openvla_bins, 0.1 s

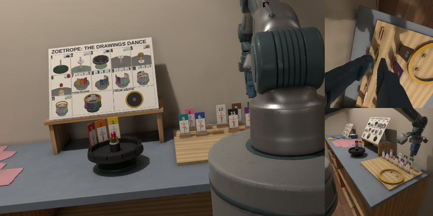R 361 -53 1484, 11 97 23, -1 23 -97, 15. Base. Camera 1213, -11 -97 -23

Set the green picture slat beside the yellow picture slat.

128 130 128 128 128 128 42 128 128 128
